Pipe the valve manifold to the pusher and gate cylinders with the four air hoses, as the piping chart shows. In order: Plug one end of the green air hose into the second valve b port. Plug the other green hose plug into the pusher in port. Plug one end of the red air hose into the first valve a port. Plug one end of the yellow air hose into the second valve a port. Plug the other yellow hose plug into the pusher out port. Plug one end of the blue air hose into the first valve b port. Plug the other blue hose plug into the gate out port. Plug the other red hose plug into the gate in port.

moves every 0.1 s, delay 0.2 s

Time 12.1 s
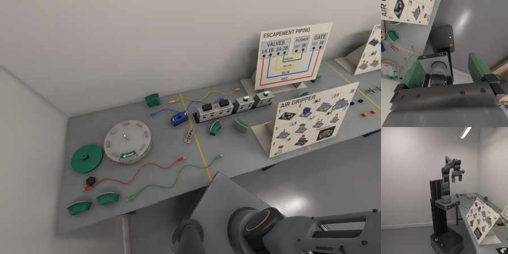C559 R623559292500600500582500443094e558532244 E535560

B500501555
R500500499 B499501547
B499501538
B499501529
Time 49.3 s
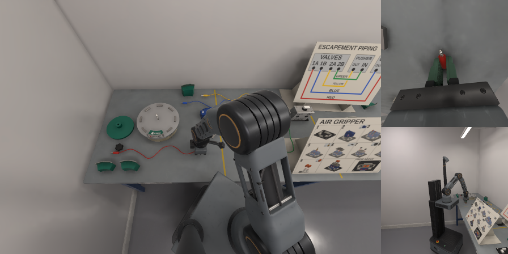C559 R507681323500600499505499400012e524555289 E535560

R516463492500487500500
R521455488500483500500
R527450486500482500500
R530448484499483499500
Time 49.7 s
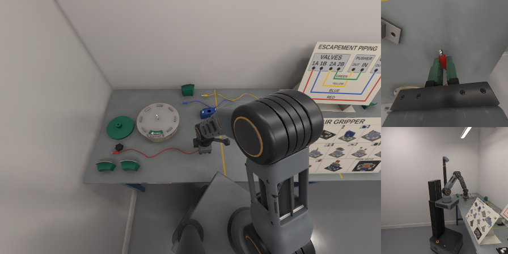C559 R512669321500600500515500401012e530547280 E535560

R531448483499484499500
R532449484499484500500
R534449485499484500500
R536450489500483499500
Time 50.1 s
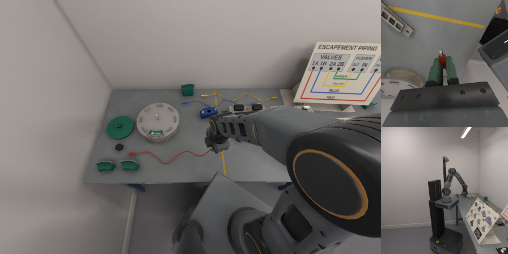C559 R524647314500600500539500408012e541535260 E535560

R538452494500480499500
R542458504499475499500
R545469517499472500500
R541491531499471500500
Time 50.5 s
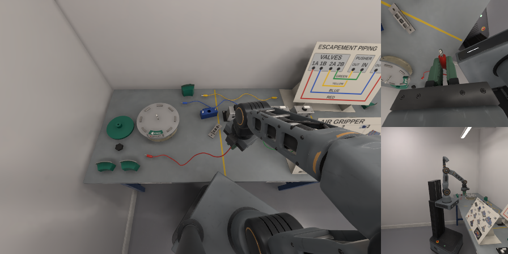C559 R539626310500600501562501421012e548531238 E535560

R535514541500471499500
R526533544500475499500
R518543542501479499500
R512549540501483500500
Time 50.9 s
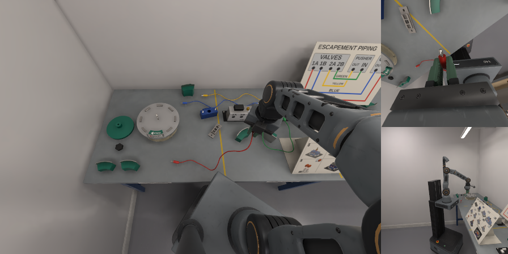C559 R556621321499600500588500453012e549531247 E535560

R509551538501485500500
R508552537501485500500
R508550536501485500500
R507545533501486500500
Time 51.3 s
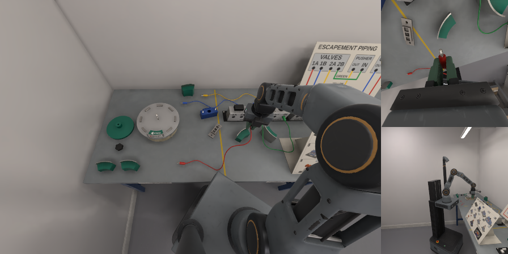C559 R562640338500600499598500478012e553539271 E535560

R506538528501487500500
R504527520501492500500
R503517514
R501509508
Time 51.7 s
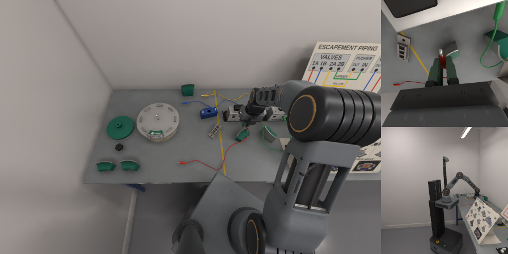C559 R565659351500600500600500499012e556552290 E535560

R500505504
R500502502
hold
hold
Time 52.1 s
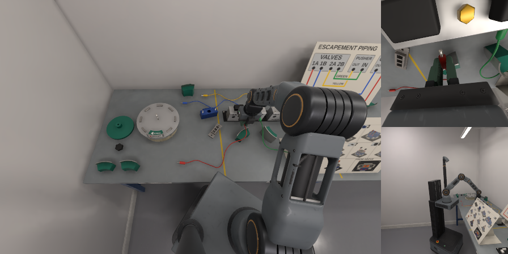C559 R566664355500600500600500501012e557556294 E535560

hold
hold
R494504500
R487508501
R481512501
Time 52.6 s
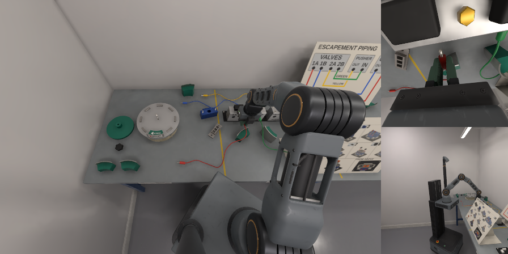C559 R566664356500600500600500501012e557556294 E535560

R480512502499500500500
R485510503
R491506505
R495502506
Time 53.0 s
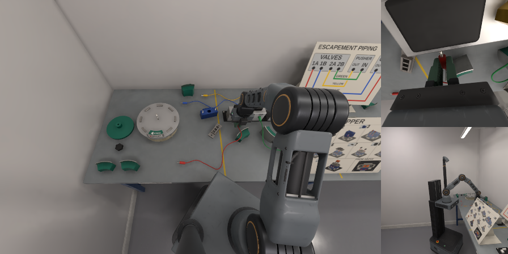C559 R558669356500600499600500501012e554558297 E535560

R498501506
R500500506
R501500506
R500500507
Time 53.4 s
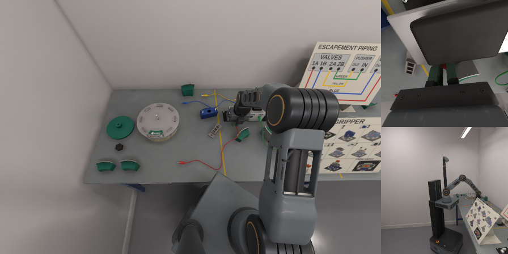C559 R556670359500600499600500501012e552561299 E535560

R500500509
hold
hold
hold
